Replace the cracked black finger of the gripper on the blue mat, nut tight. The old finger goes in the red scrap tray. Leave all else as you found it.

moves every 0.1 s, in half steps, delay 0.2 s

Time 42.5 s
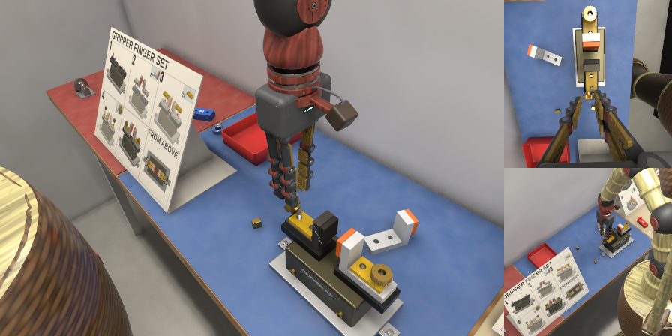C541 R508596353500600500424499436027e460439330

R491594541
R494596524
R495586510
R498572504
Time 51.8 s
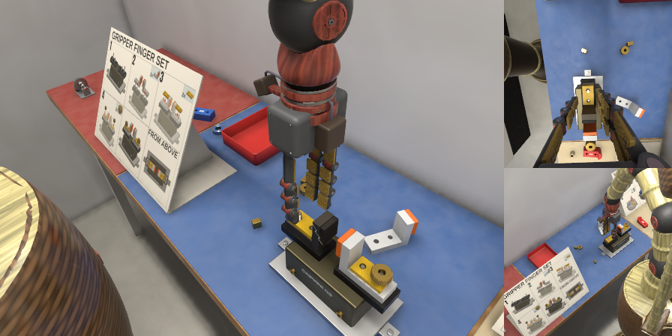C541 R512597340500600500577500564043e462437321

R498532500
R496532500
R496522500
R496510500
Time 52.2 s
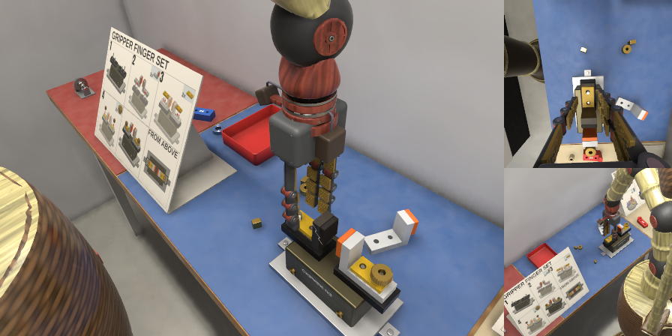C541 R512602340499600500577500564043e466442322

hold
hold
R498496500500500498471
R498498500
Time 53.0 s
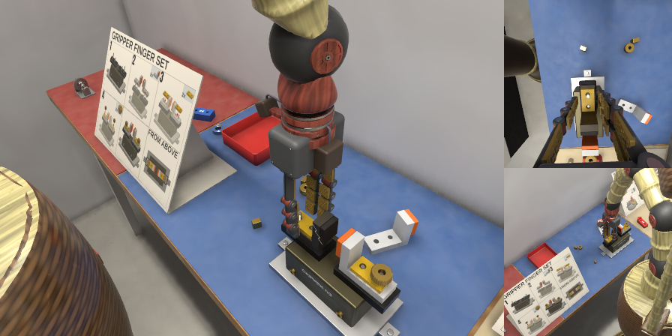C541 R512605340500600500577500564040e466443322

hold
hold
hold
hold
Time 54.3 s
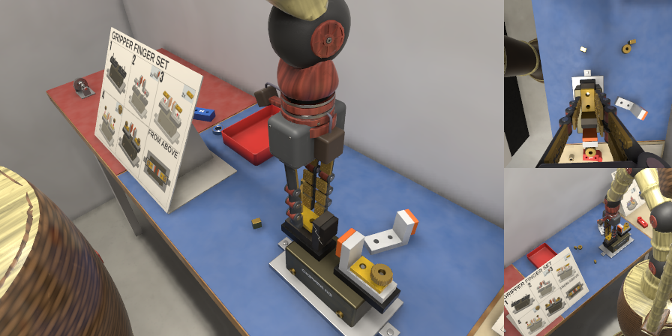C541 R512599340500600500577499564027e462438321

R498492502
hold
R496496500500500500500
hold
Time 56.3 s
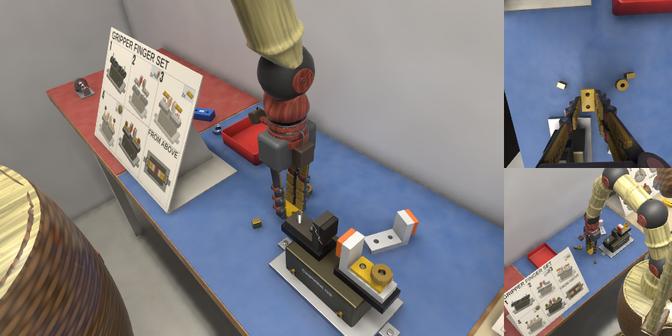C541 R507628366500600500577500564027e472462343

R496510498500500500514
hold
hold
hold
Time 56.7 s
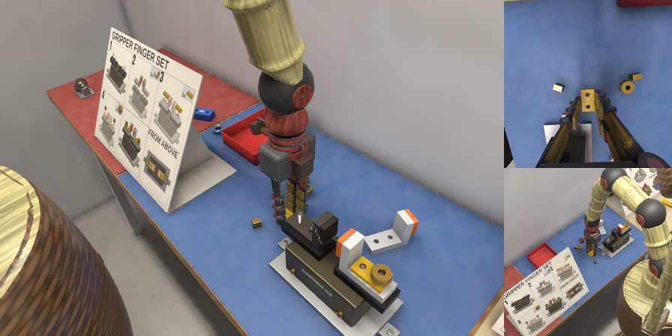C541 R507631366500600500577500564027e473465344

hold
hold
hold
hold
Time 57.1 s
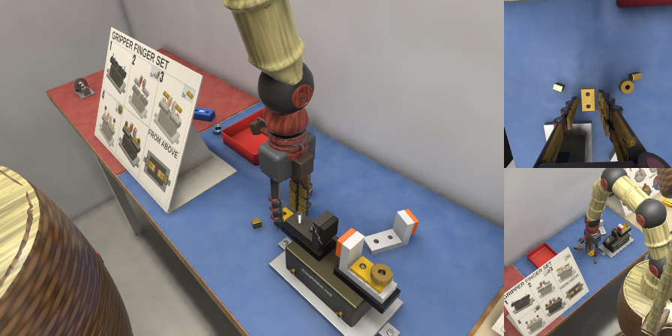C541 R507631366500600500577500564042e473465344

hold
R496482502
R496464502
R496430500
R494404494
R501382486
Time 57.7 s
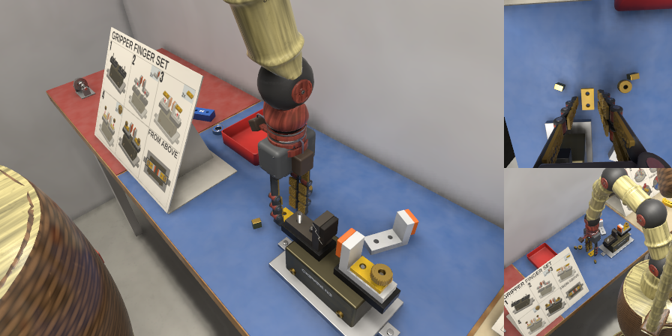C541 R507627366500600500577500564042e470459342

R504376474500500500505
R507390460
R508412446
R512448431
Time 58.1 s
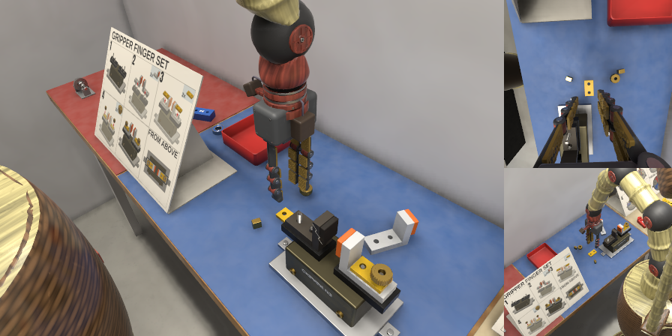C541 R507604362501600501577499564042e461442333

R516476421
R514494421
R511498433
R506502454
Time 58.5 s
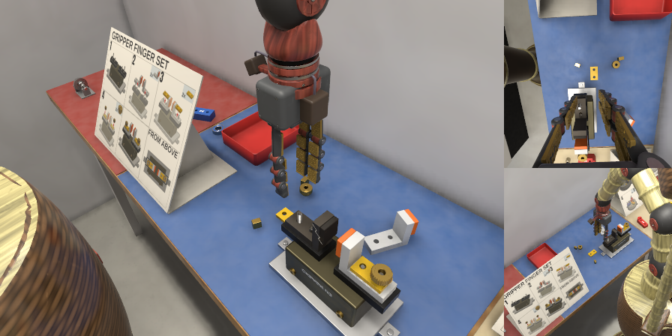C541 R510595349500600501577499564047e460437323

R500506474
R497504490
hold
hold
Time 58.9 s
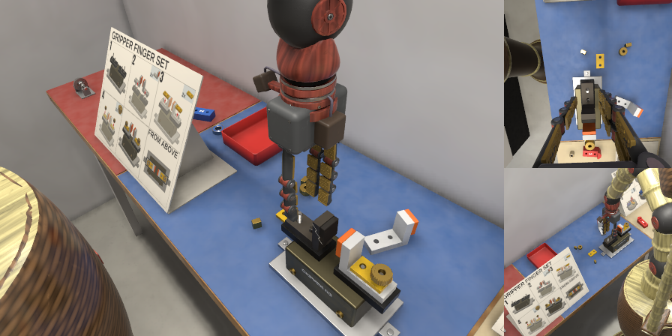C541 R511596340500600501577500564047e461437320

hold
R498512498
R498528498
R498544498
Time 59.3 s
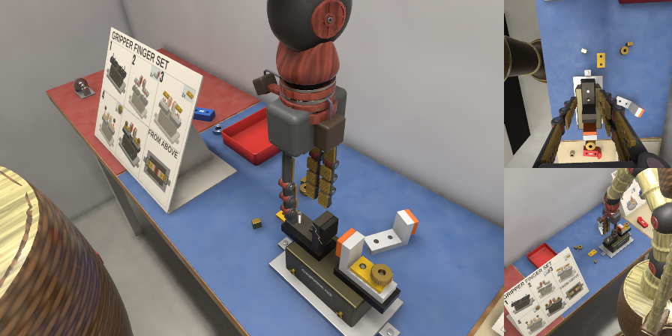C541 R511596340500600500577500564047e462437321

R498548502
R496540502
R496526502
R498510500
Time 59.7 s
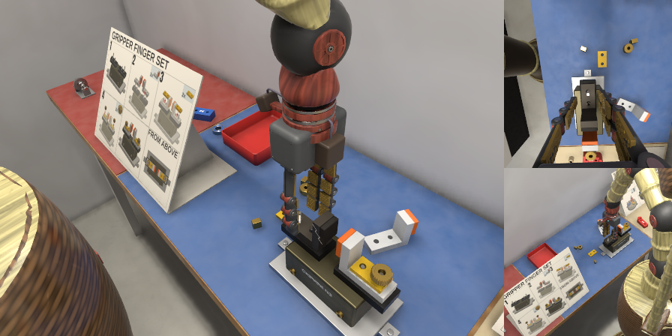C541 R512606340500600500577500564047e467444323

hold
hold
R498496500500500500467
R498496500
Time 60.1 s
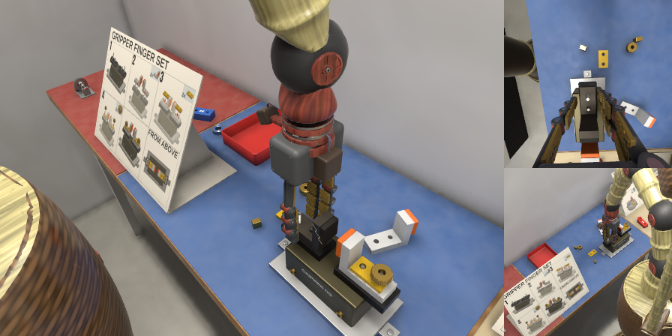C541 R512608340500600500577500564047e468445323

hold
hold
hold
hold
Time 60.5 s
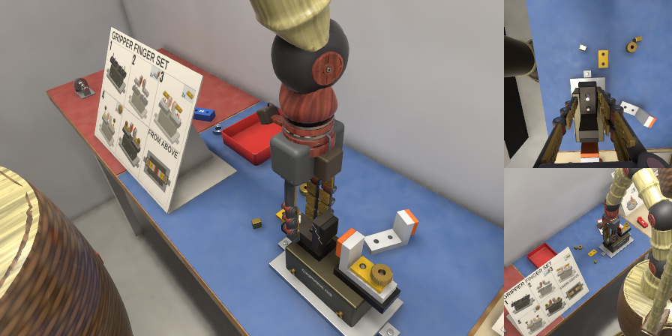C541 R512608340500600500577500564036e468445323

hold
hold
R496494500
R496484500
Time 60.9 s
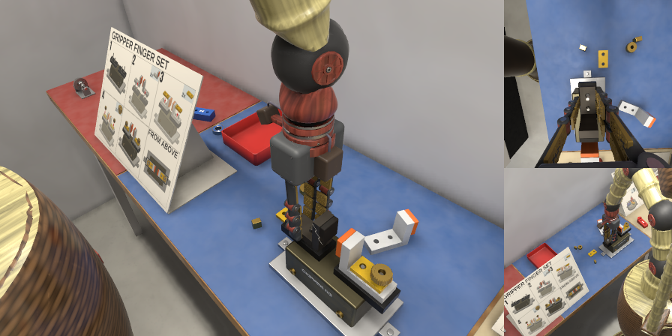C541 R512608340500600500577500564032e468445323

R498468498
R498450498
R498442498
R496452498
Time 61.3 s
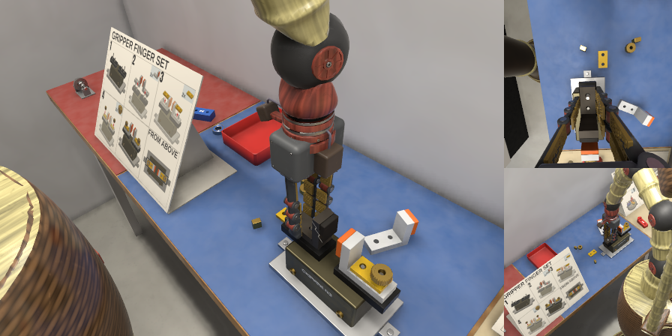C541 R512605340500600500577500564032e465442322

R496468500
R498484502
hold
R498496500
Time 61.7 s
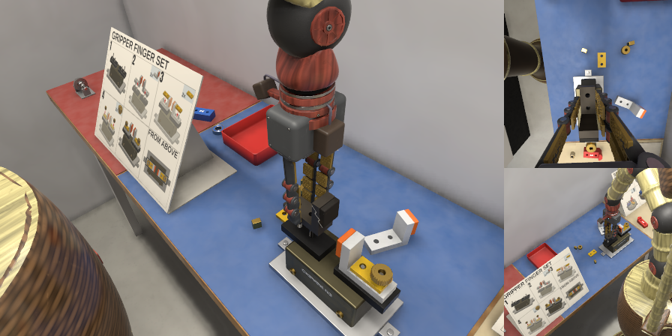C541 R511597340500600500577500564032e462437321

hold
hold
hold
R498490506
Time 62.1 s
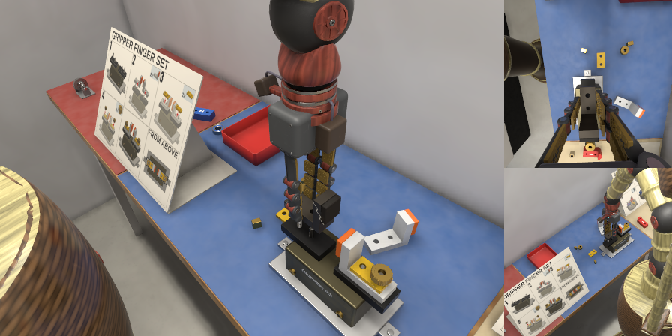C541 R512597340500600500577500564032e462437321

R501486518
R504484544
R508490573
R510494603
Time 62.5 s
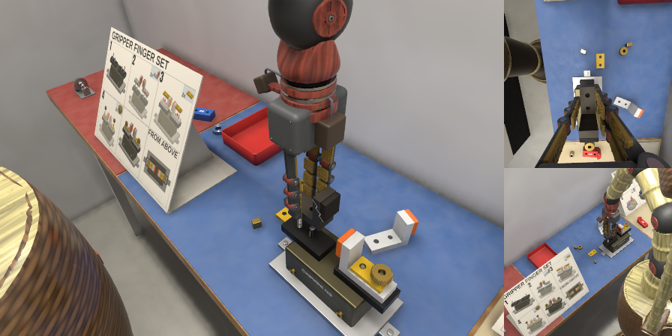C541 R512595343500600500577500564032e461437322

R510498621
R510498629
R508498629
R502498631
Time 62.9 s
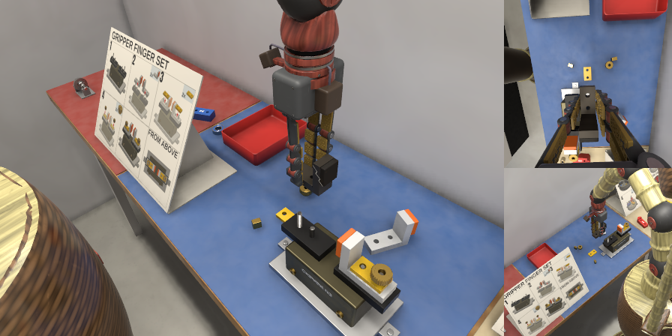C541 R515595364500600499577501564032e462442335

R496502630
R486508631
R478512629
R464520624
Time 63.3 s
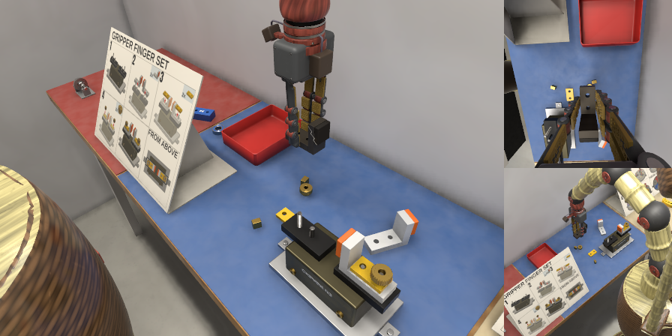C541 R515596391500600499577501564032e462448349

R452526619
R441530612
R437528609
R438528599
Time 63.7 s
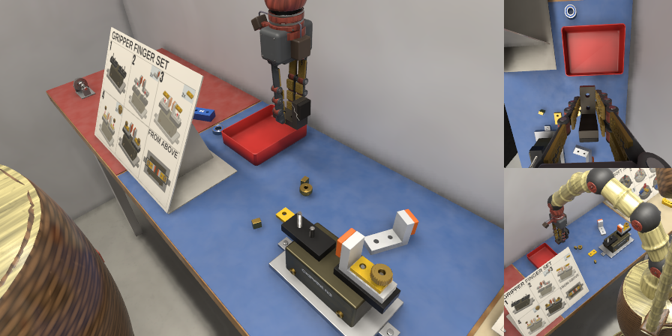C541 R508602416500600499577501564032e458457364

R445532584
R461536559
R477540536
R491532513
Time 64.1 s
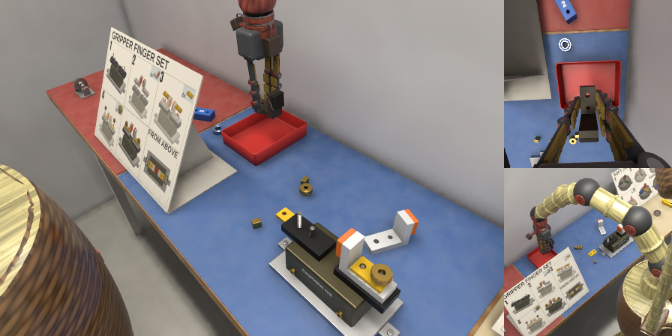C541 R496609436500600499577501564032e453466375

R498522500
R500508496
hold
hold
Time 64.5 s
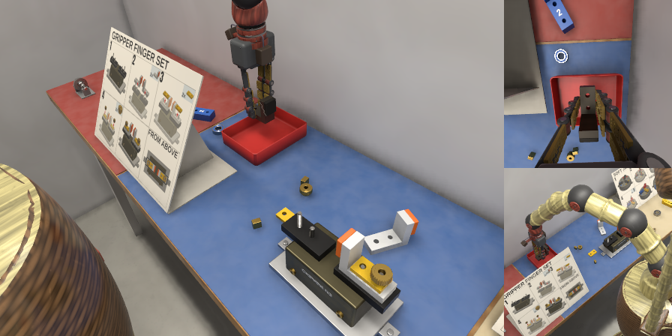C541 R494615439500600500577500564032e453470377

hold
hold
hold
R504496494
hold
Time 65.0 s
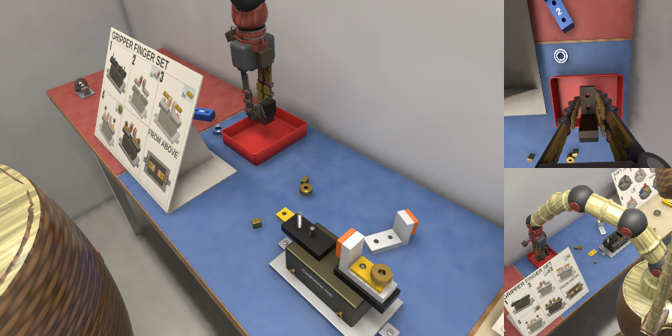C541 R494616439500600500577500564032e453470377

hold
hold
R503504492
R505516486
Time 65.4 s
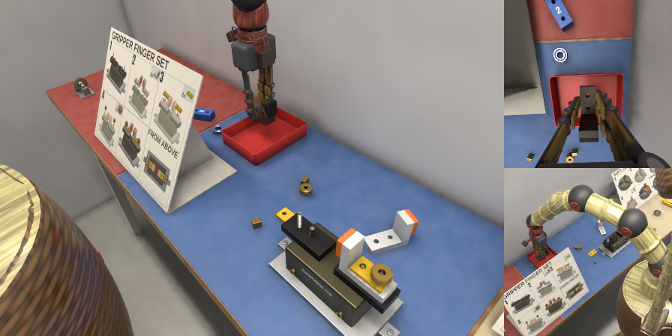C541 R494616439500600500577500564032e453470377

R506532480
R508540481
R505544486
R502540494
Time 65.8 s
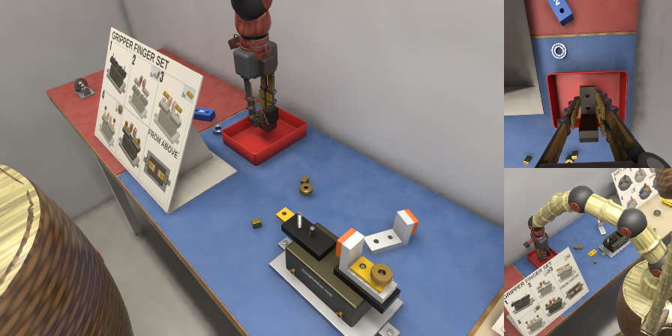C541 R495622436500600500577500564032e455474377

R500528498
R498518498500500498515
hold
hold
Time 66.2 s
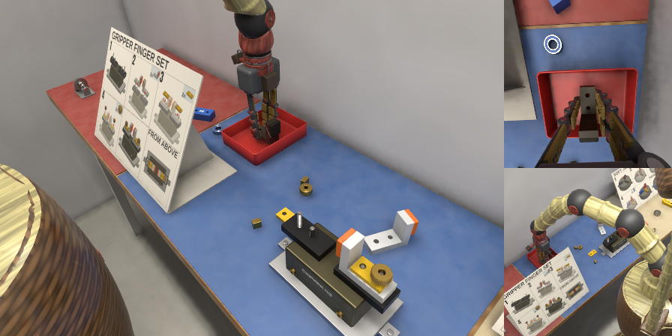C541 R496629436500600500577500564032e457479379

hold
hold
hold
R500498498
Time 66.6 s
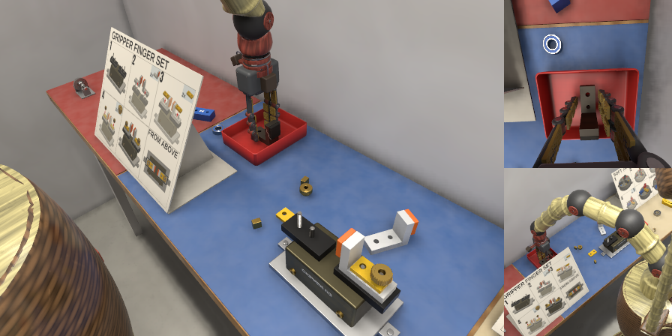C541 R496629436500600500577500564047e456479379

hold
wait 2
R498484496
R498466496
R500438498
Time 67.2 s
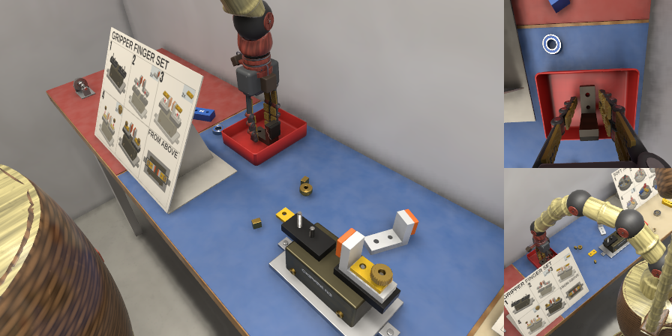C541 R496629436500600500577500564047e456479379

R502420498
R504418496
R507430489500496502506
R519446465500488502500
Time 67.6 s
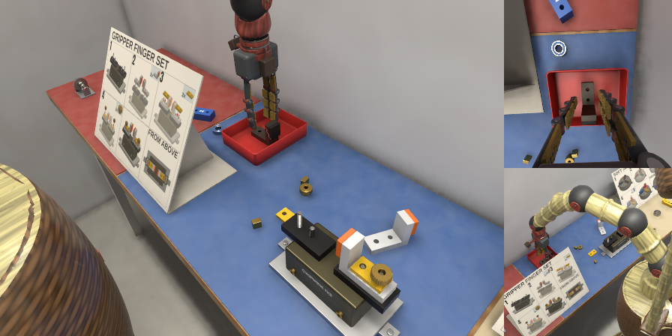C541 R496615436501600500577499564047e454469375

R535460439500478502500
R551476410500468500500
R563488393498460500500
R565494385498458500500
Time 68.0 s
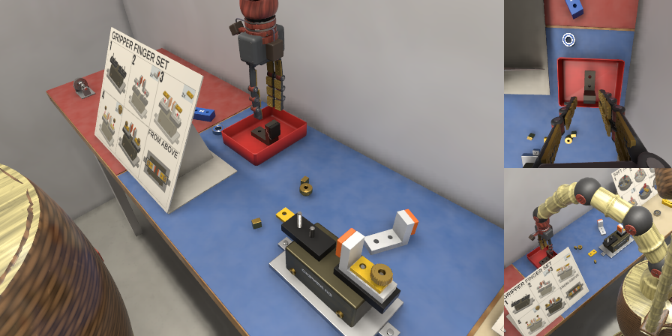C541 R502607425500600501567499574051e457461367

R565494385498458500500
R566496381500458500500
R566498379500456500500
R566496381498456500500
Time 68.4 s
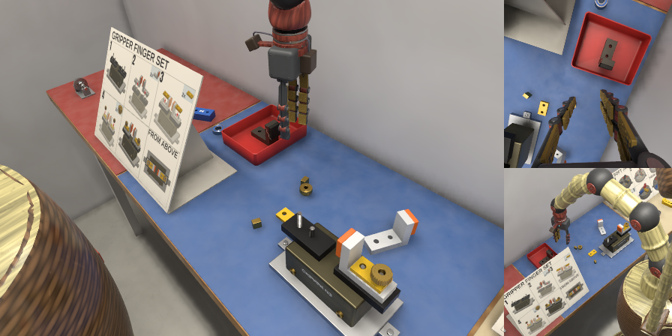C541 R515607402500600501542499591053e465457355

R565496385498456498500
R565496387498458498500
R565494389498458498500
R565492391498458500500
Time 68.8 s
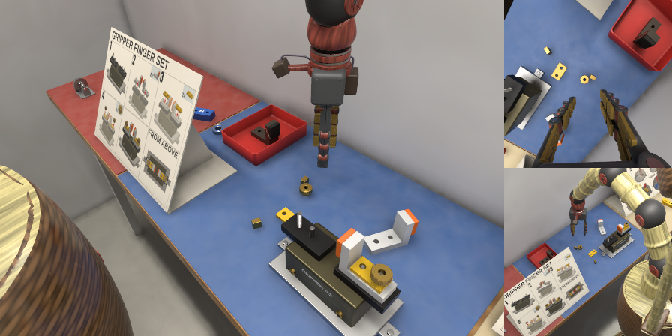C541 R529607378500600501513499599053e473456342

R564492397498460500500
R555496408498464498500
R546500421498470498500
R533508440498478498500
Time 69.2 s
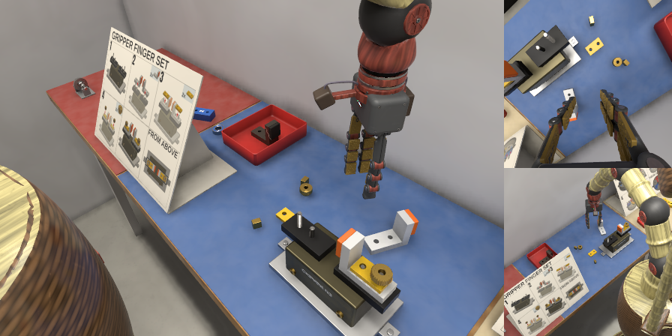C541 R542606357499600501485499599053e480456330

R523516460498484500500
R510520479
R503518492
R498510500
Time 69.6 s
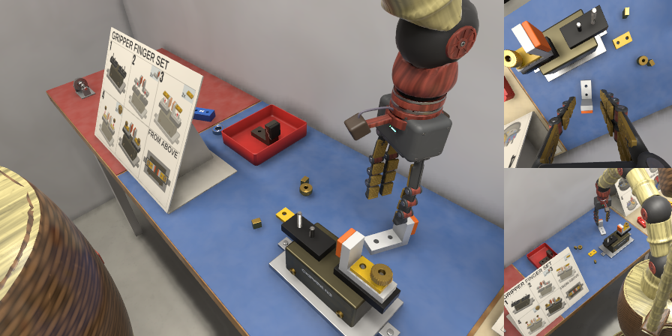C541 R548609348499600500473499596053e484460326

hold
R496496500500500498500
hold
hold
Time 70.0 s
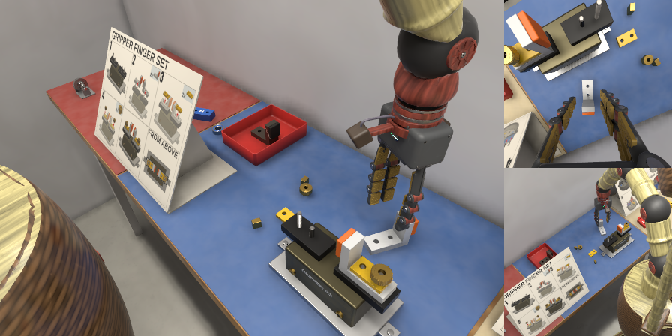C541 R548611348500600500473500596053e485461326

hold
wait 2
R496496502
R494494502
hold
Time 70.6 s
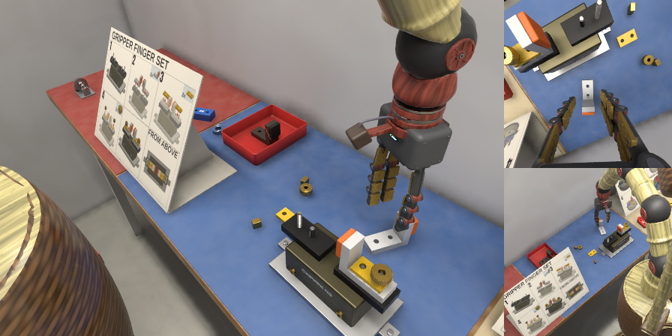C541 R548611348500600500473500596053e484461326

hold
hold
R498510500500502500500
R500526498
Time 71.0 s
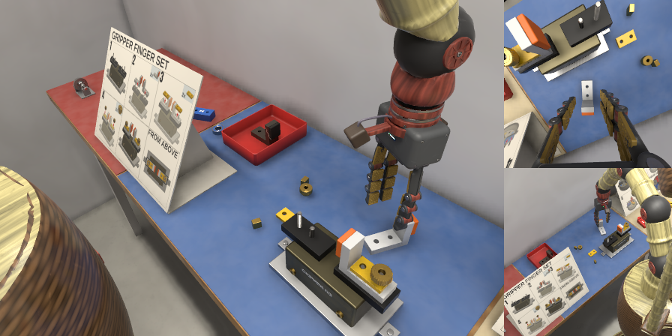C541 R548611348500600500473500596053e484460326

R498552498
R498566498
R496568500
R496556500
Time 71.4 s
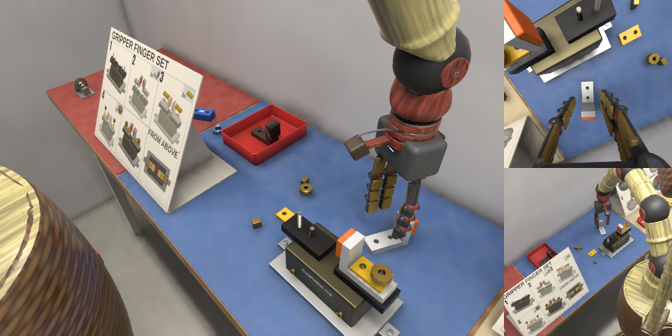C541 R548621348499600500474500597053e488468327

R496538500
R494522498
R498506500
R498500500
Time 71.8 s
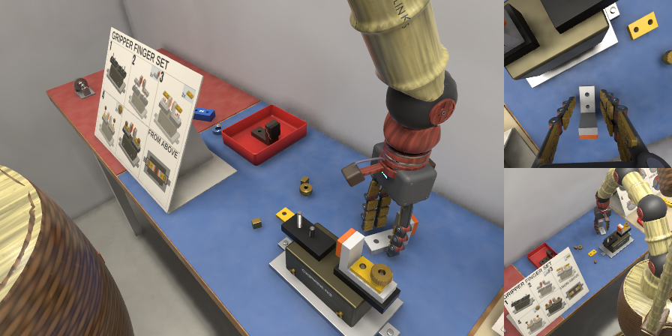C541 R548630348499600500474500597053e491475328

hold
R498496500500500500461
hold
hold
hold
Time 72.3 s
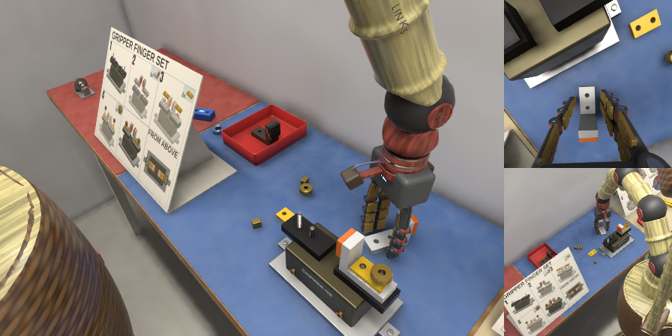C541 R548631348500600500474500597053e491475328

hold
hold
hold
hold
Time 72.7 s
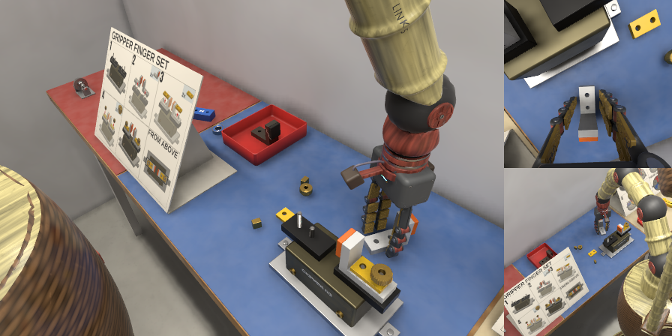C541 R548631348500600500474500597042e491475328

hold
hold
hold
R496484498
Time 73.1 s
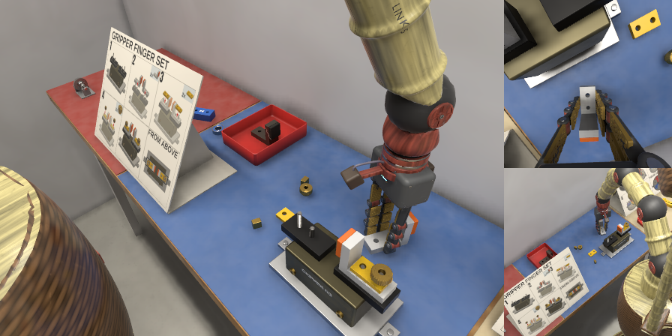C541 R548631348500600500474500597032e491475328

R496470498
R496452498
R496444500
R498452500
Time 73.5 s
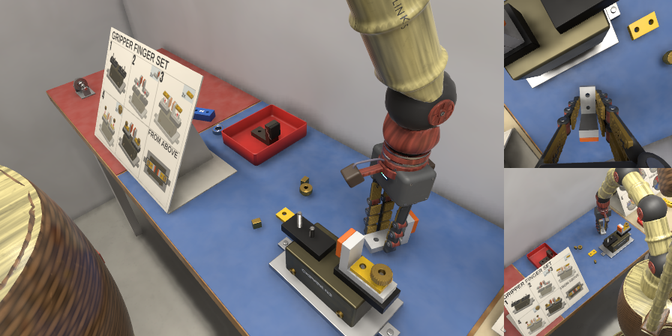C541 R548627348500600500474500597032e489471327

R500466500
hold
hold
hold
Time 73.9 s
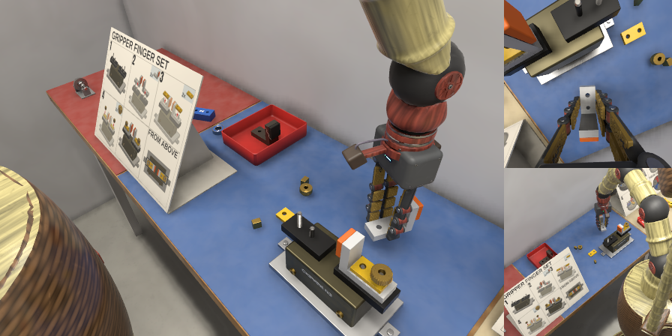C541 R548620348500600500474500597032e487467327

R496494500
hold
hold
hold
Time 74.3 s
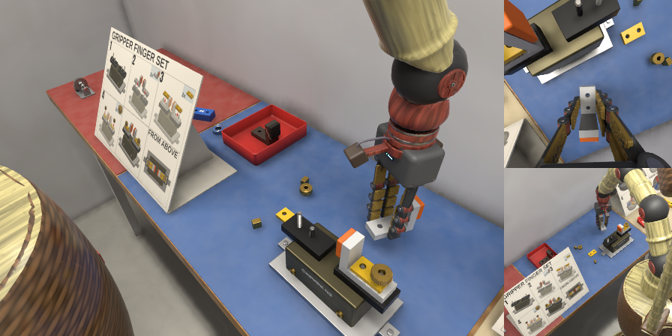C541 R548620348499600500474500597032e487467327

R498482500
R496464500500502498500
R494432500500504498500
R486410497500508500500
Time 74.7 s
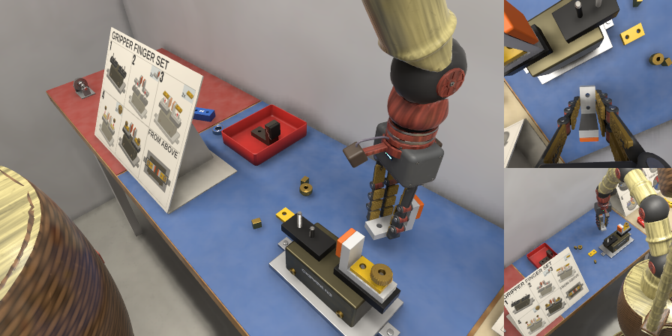C541 R548618348500600500474500597032e486464326

R476392494500520500500
R463396491500534502500
R445418488500550502500
R427448486500564502500
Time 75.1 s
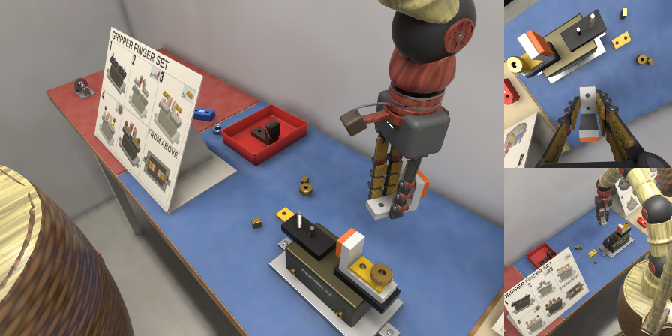C541 R545601347501600500484500599032e477450324

R409476483500578502500
R401490482500586502500
R405496480500582500500
R415498481500572500500
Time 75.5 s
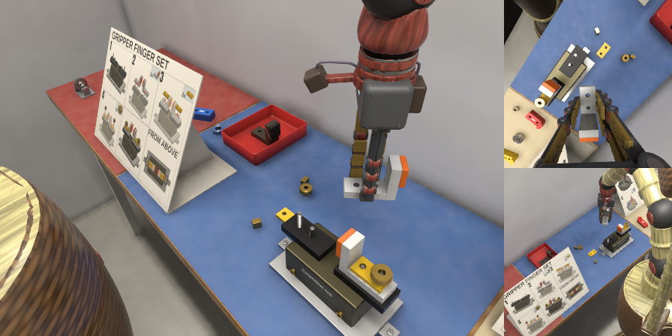C541 R530592344500600500531500595032e466440321

R433500485500558502500
R449506490500544502500
R470514494500528502500
R482522497
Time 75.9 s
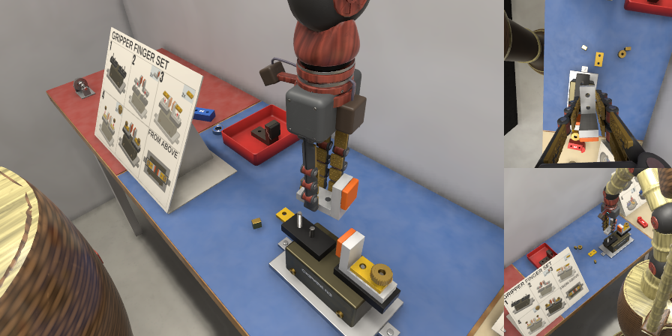C541 R514592341500600500571499570032e460436320

R492520497500504500500
R496516500
R496506500
hold
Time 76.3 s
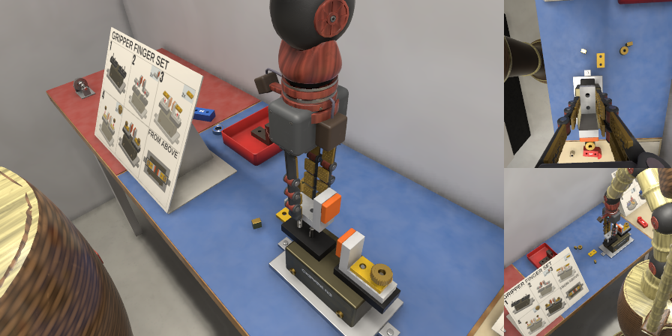C541 R512597340500600500577500563032e462438321

hold
R496496498
hold
hold
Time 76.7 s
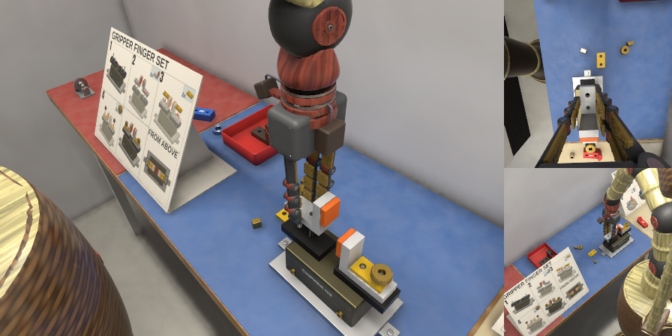C541 R512598340500600500577500563032e462438321

hold
R498500500
R496504500
R496508500
R498508500
